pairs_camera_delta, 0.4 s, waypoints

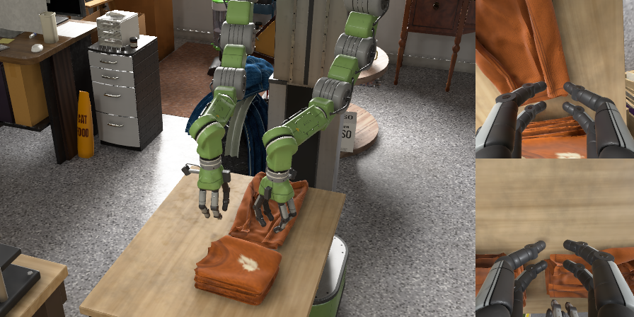R -62 148 1638, 7 87 48, 33 -48 82, 27, tips 18 -21 147, 18 21 147, -18 21 146, -18 -21 147. L 101 179 1597, -3 87 50, 79 33 -52, 26, tips 19 21 147, 18 -21 147, -18 -21 147, -18 21 147. Base. Camera 1024, 1 -86 -50

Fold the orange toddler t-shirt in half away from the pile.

R: position x=+2 y=+1 z=+0 grip=+1 thumb thumb_x=+0 thumb_y=+0 thumb_z=+0 index index_x=+0 index_y=+0 index_z=+0 middle middle_x=+0 middle_y=+0 middle_z=+0 ring ring_x=+0 ring_y=+0 ring_z=+0 | L: position x=+29 y=+11 z=-19 rotation rx=-0.9 ry=+23.7 rz=+15.5 grip=+2 thumb thumb_x=+0 thumb_y=+1 thumb_z=+0 index index_x=+0 index_y=-1 index_z=+0 middle middle_x=+0 middle_y=+0 middle_z=+0 ring ring_x=+0 ring_y=+0 ring_z=+0 | base forward=+0 left=+0 turn_left=+0.0
